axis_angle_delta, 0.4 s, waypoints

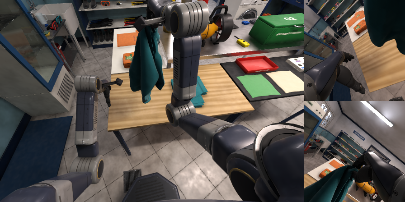R 597 -140 1400, 64 7 -77, 76 8 64, 1, tips 17 43 122, 21 60 126, 3 58 126, -12 51 122, -28 53 109. L 557 109 1083, 0 0 -100, -100 0 0, 96, tips 15 12 123, 21 -106 124, 4 -106 125, -13 -107 122, -28 -104 102. Base. Camera 92 -31 1603, 59 -12 -80, -22 -98 -1

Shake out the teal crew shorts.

right position: 0.1 0.1 -1.8; rotation: 0.87 -0.49 0.05 0.1; gripper: 0.0; thumb: 0.2 2.4 -1.1; index: -0.1 -2.0 -0.8; middle: 0.1 -1.0 -0.5; ring: -0.1 0.0 0.0; little: 0.0 0.0 0.0
left position: 0.0 0.0 0.0; rotation: -0.47 0.85 -0.23 0.1
base: 0.0 0.0 0.0
